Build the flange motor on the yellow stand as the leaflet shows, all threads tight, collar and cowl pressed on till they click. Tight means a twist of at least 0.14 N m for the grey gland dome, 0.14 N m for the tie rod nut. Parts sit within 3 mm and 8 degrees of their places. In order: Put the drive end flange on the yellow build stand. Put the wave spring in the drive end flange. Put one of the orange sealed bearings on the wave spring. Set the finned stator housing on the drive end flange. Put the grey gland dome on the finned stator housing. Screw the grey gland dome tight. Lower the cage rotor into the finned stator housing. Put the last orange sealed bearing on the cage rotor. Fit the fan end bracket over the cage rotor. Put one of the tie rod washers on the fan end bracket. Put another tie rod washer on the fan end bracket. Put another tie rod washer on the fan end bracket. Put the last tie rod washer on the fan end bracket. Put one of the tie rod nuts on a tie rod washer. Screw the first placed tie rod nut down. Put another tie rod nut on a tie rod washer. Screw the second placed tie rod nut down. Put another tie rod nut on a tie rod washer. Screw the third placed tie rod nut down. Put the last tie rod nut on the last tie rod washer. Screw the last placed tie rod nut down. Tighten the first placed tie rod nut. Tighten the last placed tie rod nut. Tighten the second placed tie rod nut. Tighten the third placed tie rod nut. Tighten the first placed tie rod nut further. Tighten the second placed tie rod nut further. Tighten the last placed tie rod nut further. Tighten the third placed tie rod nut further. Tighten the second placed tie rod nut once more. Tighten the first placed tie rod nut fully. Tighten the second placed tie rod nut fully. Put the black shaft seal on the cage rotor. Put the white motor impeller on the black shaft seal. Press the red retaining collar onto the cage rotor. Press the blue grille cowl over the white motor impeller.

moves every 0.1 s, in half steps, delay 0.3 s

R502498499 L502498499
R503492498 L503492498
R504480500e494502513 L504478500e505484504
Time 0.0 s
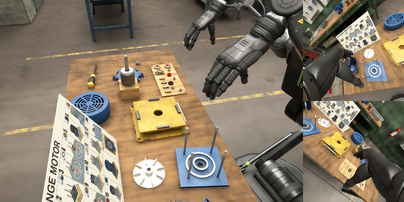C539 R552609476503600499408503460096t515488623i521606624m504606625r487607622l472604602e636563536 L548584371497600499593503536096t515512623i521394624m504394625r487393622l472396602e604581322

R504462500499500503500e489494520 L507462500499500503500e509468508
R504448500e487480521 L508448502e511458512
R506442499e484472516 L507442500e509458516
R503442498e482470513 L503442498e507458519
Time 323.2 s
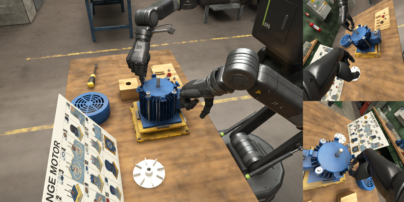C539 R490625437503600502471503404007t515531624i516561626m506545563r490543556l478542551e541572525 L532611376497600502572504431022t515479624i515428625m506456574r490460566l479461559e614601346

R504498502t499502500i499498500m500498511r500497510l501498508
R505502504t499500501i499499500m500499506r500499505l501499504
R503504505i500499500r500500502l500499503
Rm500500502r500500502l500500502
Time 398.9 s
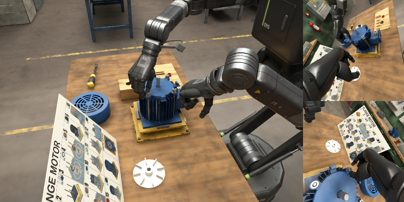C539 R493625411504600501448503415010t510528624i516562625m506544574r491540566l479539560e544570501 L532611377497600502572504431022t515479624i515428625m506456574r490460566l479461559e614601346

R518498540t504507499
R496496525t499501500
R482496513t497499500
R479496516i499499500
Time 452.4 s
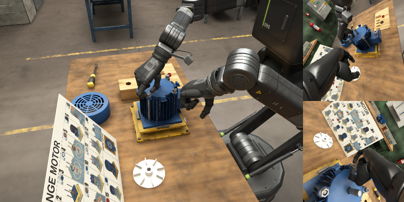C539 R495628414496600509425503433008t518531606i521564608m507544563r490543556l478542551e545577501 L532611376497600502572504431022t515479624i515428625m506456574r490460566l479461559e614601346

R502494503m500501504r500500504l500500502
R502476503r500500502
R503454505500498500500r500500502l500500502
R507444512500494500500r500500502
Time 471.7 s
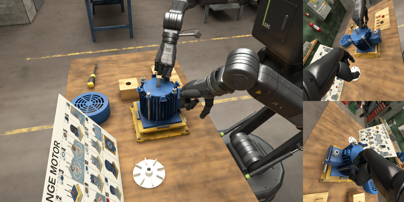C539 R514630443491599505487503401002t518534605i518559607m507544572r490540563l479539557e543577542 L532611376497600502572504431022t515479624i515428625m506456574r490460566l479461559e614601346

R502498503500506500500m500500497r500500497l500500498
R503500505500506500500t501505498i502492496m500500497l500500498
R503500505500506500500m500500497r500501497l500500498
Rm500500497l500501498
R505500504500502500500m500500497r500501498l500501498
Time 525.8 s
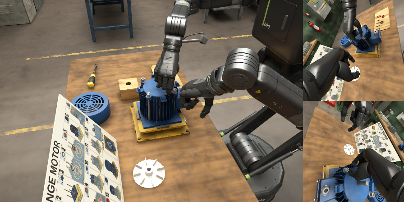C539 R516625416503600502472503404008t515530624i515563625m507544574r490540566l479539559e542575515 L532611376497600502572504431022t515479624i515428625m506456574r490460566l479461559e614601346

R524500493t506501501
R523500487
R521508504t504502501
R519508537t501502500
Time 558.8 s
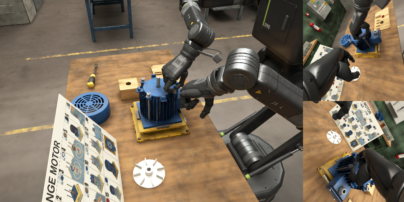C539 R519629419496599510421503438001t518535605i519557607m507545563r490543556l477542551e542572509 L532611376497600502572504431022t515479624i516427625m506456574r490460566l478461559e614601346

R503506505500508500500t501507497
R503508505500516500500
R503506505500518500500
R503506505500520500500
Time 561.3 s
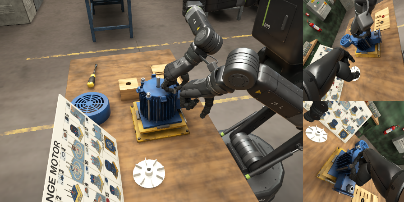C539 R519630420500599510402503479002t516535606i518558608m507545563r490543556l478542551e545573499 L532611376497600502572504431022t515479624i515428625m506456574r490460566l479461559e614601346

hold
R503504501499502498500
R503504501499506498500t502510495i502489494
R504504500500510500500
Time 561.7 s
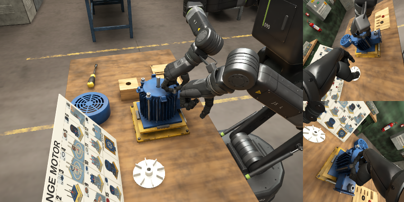C539 R519629420501599510402502483002t516535606i519558608m507545563r490543556l478542551e545574498 L532611376497600502572504431022t515479624i515428625m506456574r490460566l479461559e614601346

R504502500500510500500
hold
hold
R505502497500506500500
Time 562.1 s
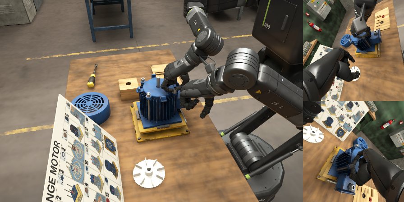C539 R519630421501599510401503488002t516535606i520558608m507545563r490543556l478542551e546574497 L532611377497600502572504431022t515479624i515428625m506456574r490460566l479461559e614601346

R505502497500514500500
R507502496500518500500
R507500496500520500500
R506500499499520498500
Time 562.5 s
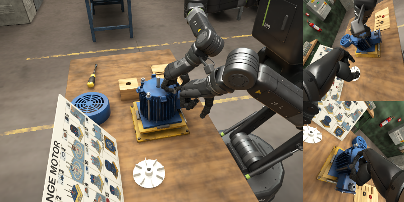C539 R519630421502599510400503493002t516535606i520558608m507545563r490543556l478542551e546574496 L532611377497600502572504431022t515479624i515428625m506456574r490460566l479461559e614601346

R506502499499518498500
R506502499500510500500t505511495
R506500499500504500500
hold
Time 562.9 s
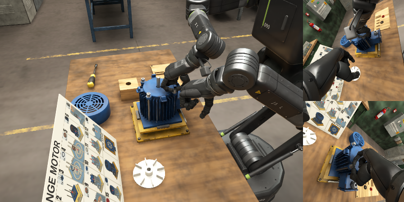C539 R519630421504599509400503507002t514535606i520558608m507545563r490543556l478542551e548575492 L532611376497600502572504431022t515479624i515428625m506456574r490460566l479461559e614601346

hold
R505502497500506500500
R505502497500514500500
R505502497500520500500
R505502497500520500500
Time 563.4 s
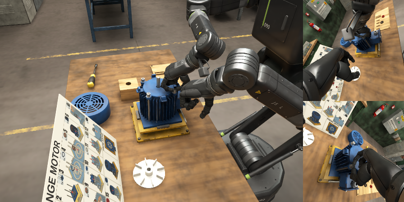C539 R519630421504599509401503510001t515535606i520558608m507545563r490543556l478542551e548575491 L532611376497600502572504431022t515479624i515428625m506456574r490460566l479461559e614601346

R505502497499520498500t507511494
R505502497499518498500
hold
R501500495500504500500
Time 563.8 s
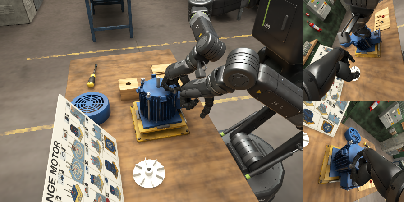C539 R519630421504599509403502522001t514535606i520558608m507545563r490543556l478542551e550576488 L532611376497600502572504431022t515479624i515428625m506456574r490460566l479461559e614601346

R501500495
hold
R501500495498498501500t505508497i500492496
R501500495498494501500t502503499i500497499
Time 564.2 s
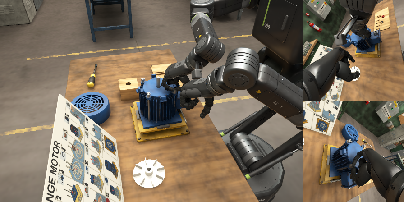C539 R520630421506599509405503531001t515535606i520557608m507545563r490543556l478542551e551576485 L532611377497600502572504431022t515479624i515428625m506456574r490460566l479461559e614601346

R500498493500492500500t500499500i500501500
R500500493500490500500t500498500
R501498495499490498500t501495502i500505500m500500502r500499501l501499501
R502498499499492498500t502496501i500504500m500499502r500499502l501499502
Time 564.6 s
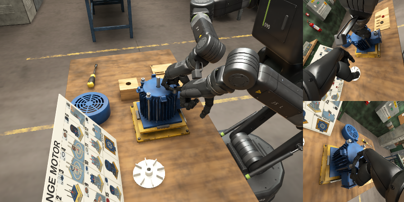C539 R520630421505599509404503529000t515536606i520557608m507545563r490543556l478542551e551576486 L532611377497600502572504431022t515479624i515428625m506456574r490460566l479461559e614601346

R501494502500494500500t502496500i499505499m500499505r500499505l501499504
R502488503i498504499m500500506r500499505l501498505
R502484503t501499499m500500506
R501488502i499501500m500500506l501499504
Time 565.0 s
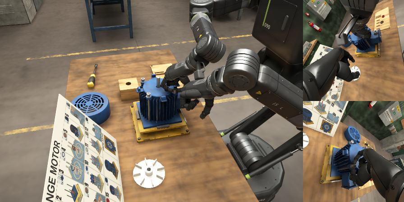C539 R520630420506599509403503523008t515531607i520562609m507544565r490542557l478541553e550576487 L532611376497600503572504431022t515479624i515428625m506456574r490460566l478461559e614601346

R501494502t501500500r500500502l501500502
hold
Rr500500502l500500501
R502498503500498500500r500500502
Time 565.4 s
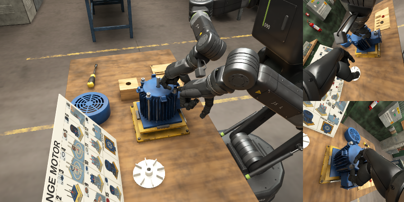C539 R519628420505599509403503522010t517529606i518565608m507544572r490541562l479539558e550575487 L532611376497600502572504431022t515479624i515428625m506456574r490460566l479461559e614601346

R502496503500488500500
R501496502500474500500r500500502e490490522
R499496503498462501500
R501498502498454501500
R501498502500450500500
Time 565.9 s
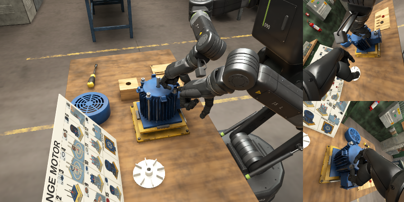C539 R520628420505599510401503517011t517529606i518565608m507544574r490541565l479539559e549575489 L532611376497600502572504431022t515479624i515428625m506456574r490460566l479461559e614601346

R501498502500448500500
R499496503500450500500
R499498503499450498500e487494542
R501498502499450498500
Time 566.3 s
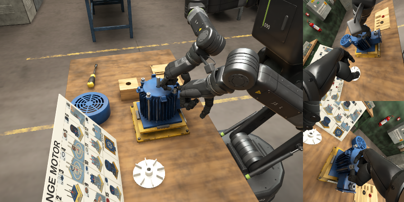C539 R519628419502599510401503489011t517529606i518565608m507544574r491541566l479539559e546574495 L532611376497600502572504431022t515479624i515428625m506456574r490460566l479461559e614601346

R502498503498450501500
R502498503498448501500
R499500503499448498500
R499500503499450498500e495498535
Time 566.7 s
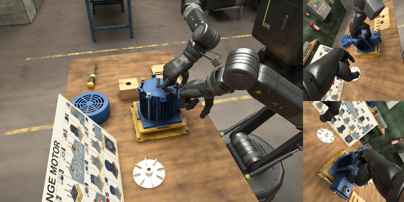C539 R519628419498599511411503454011t517529606i518565608m507544574r491541566l479539559e543573504 L532611376497600502572504431022t515479624i515428625m506456574r490460566l479461559e614601346

R499498503500450500500
R501496502498450501500
R501498502497450499500
R501498502499450498500
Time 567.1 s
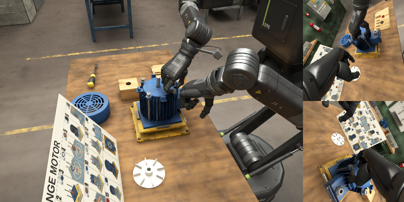C539 R519628419494599509437503423011t517529606i518565608m507544574r491541566l479539559e542573514 L532611376497600502572504431022t515479624i515428625m506456574r490460566l479461559e614601346

R499498503500450500500
R499498503500448500500
R501498502498450501500
R501496502498458501500
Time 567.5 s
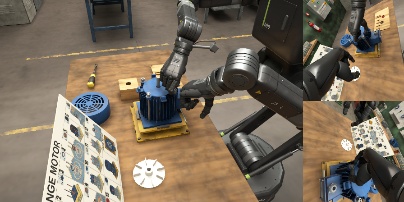C539 R519628419492599506468503405011t517529606i518565608m507544574r491541566l479539559e541574518 L532611376497600502572504431022t515479624i515428625m506456574r490460566l479461559e614601346

R502496503500468500500
hold
R501498502500494500500
hold
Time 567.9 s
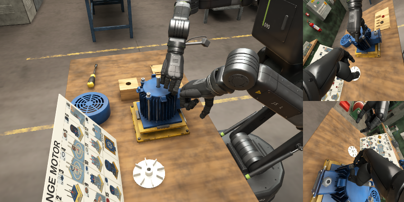C539 R519628418490599503500503400011t517529606i518565608m507544574r491541566l479539559e541577519 L532611376497600502572504431022t515479624i515428625m506456574r490460566l479461559e614601346

hold
hold
hold
hold
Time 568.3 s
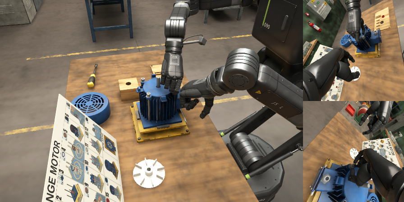C539 R519628418490599503505503400011t517529606i518565608m507544574r491541566l479539559e542577519 L532611376497600502572504431022t515479624i515428625m506456574r490460566l479461559e614601346

hold
R504506502500504500500
R505512504500506500500e499498503
R505512504500508500500
R502502503500510500500
hold
R502496503
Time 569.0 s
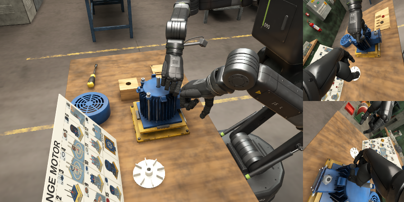C539 R519630419490599503501503400011t517529606i518565608m507544574r491541566l479539559e541577519 L532611376497600502572504431022t515479624i515428625m506456574r490460566l479461559e614601346

hold
hold
hold
hold
hold
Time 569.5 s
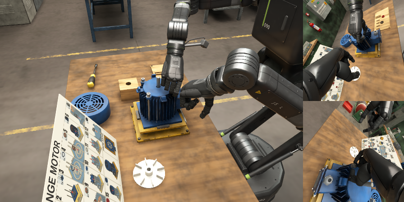C539 R519630419491599503498503400011t517529606i518565608m507544574r491541566l479539559e541577519 L532611376497600502572504431022t515479624i515428625m506456574r490460566l479461559e614601346

R503496501
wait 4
Rt500505500i500495500
R502498503500502500500
Ri500495500
hold
Rm499500501
R501498502498502501500t500498500i500498499m499500500
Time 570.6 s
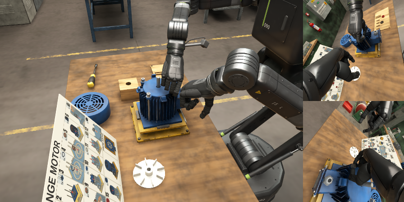C539 R519630418491600503498503400005t517532606i518562608m507544574r491541566l479539559e541577519 L532611376497600502572504431022t515479624i515428625m506456574r490460566l479461559e614601346

Rt501500499i501495498m500500497r499500497l500500498
Rt501501498l501500497
Rt501503498i501494498m500500497r500500497
Rt500503499m500500497r500500497l501501497
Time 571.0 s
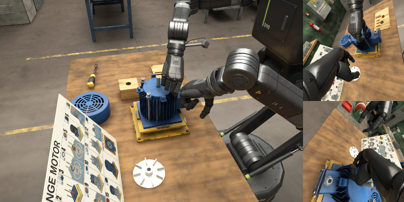C539 R519630418490599503496503400004t517533606i518560608m506544573r490541565l479539559e541577519 L532611376497600502572504431022t515479624i515428625m506456574r490460566l479461559e614601346

Rt500504499i501494498m500500497
R500498504500502500500t500505498i501493497m500500497r500500497l500500498
R500498504500506500500m500500497r500500497l500500498
R500498504500508500500t500506498i501492496m500500497l500500498
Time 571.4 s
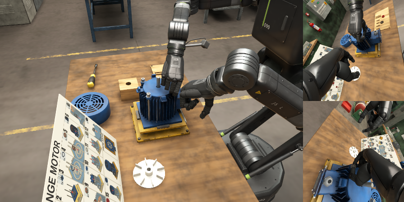C539 R519630418490599503496503400002t518534605i518558608m506544569r490540561l479540555e541577519 L532611376497600502572504431022t515479624i515428625m506456574r490460566l479461559e614601346

R500498504500508500500m500500497r500501497l500501498
Rm500500497l500501498
Rm500501498
hold
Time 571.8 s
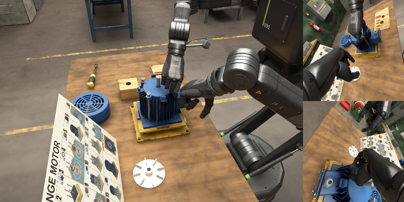C539 R519630418491600503492503400002t517534606i518558608m506544565r490541558l479540553e541576519 L532611376497600502572504431022t515479624i515428625m506456574r490460566l479461559e614601346

Rt501506497m500501499r500501499l500501499
Rt501507496i502491495
R500498504500502500500t501509496i502489494r499501499
R500498504500506500500r499501499
R501498506500508500500
R501498506501508502500t502509496
hold
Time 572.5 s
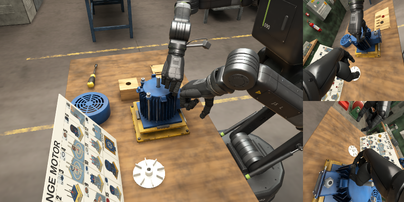C539 R519630418491600503491502400002t517534606i518558608m506545562r490542556l478542551e541576519 L532611376497600502572504431022t515479624i515428625m506456574r490460566l479461559e614601346

hold
hold
R500500504500504500500t502511494i503487492
R500500504500506500500t502512494i503486492
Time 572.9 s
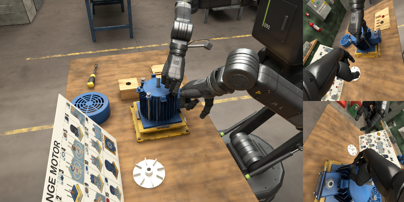C539 R519630418490599504487503401002t517535606i518558608m506545562r490543556l478542551e541576519 L532611376497600502572504431022t515479624i515428625m506456574r490460566l479461559e614601346

R501500506500508500500
R500500504502508499500
hold
R500500504500502500500
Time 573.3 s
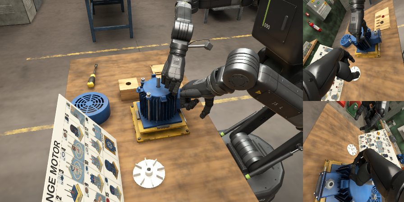C539 R519630418490599504485503401002t517535606i518558608m506545562r490543556l478542551e541576519 L532611376497600502572504431022t515479624i515428625m506456574r490460566l479461559e614601346

hold
hold
R501500506500504500500t502513493i503485491
R501500506500508500500t502514492
